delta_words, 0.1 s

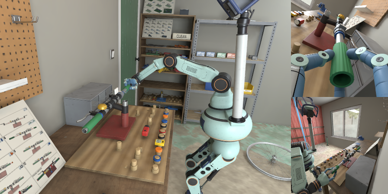R -108 382 1247, -20 0 -98, -98 -1 20, 25, tips 0 -18 146, 18 11 146, -19 11 146. Base. Camera 1410, 2 34 94, 100 -5 0

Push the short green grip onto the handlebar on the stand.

R left 4 up 1 near 25 tipaway 0 close 15t500516492i476488486m526487484 B500500500
